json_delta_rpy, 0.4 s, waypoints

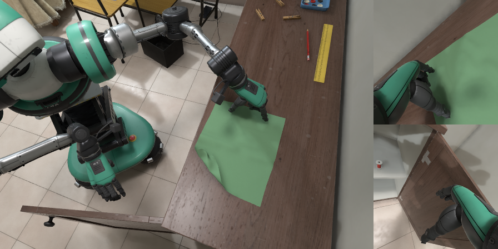R 463 91 701, 0 0 -100, 100 0 0, 96, tips 15 -12 123, 21 106 124, 4 106 125, -13 107 122, -28 104 102. L 500 580 816, 0 0 -100, -71 -70 0, 69, tips 15 11 123, 16 -104 124, 7 -44 74, -10 -40 66, -22 -39 60. Camera 780 285 1454, -46 14 -88, 42 90 -8

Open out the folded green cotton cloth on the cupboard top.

{"right": {"position": {"x": 0.1, "y": 0.0, "z": 0.1}}, "left": {"position": {"x": 8.6, "y": -19.0, "z": 32.0}, "rotation": {"roll": 0.0, "pitch": 0.0, "yaw": -11.7}, "grip": 0.50, "thumb": {"thumb_x": 0.2, "thumb_y": -15.6, "thumb_z": 1.1}, "index": {"index_x": -0.2, "index_y": 12.8, "index_z": 0.6}, "middle": {"middle_x": 0.0, "middle_y": 0.0, "middle_z": 0.1}, "ring": {"ring_x": -0.1, "ring_y": -0.2, "ring_z": -0.2}, "little": {"little_x": 0.5, "little_y": 0.0, "little_z": -0.7}}}
